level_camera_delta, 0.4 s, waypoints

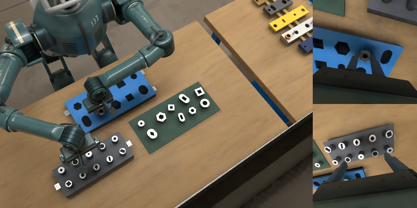R -195 1112 288, 0 100 0, -84 0 -54, 110. L -156 1196 502, 0 100 0, -84 0 -54, 34. Base. Camera 1253, 6 91 41, 100 -6 0

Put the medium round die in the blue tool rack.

R500500500 L500503500500500500466 B500500500
